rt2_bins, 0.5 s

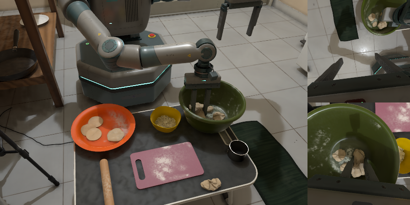R 652 202 286, 22 -5 -97, -20 -98 0, 37. L 470 407 513, 0 0 -100, 0 -100 0, 128. Camera 1256 -159 964, -71 20 -68, 27 96 1

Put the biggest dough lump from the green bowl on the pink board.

0 128 128 171 127 129 128 192 128 128 128 128 128 128 0
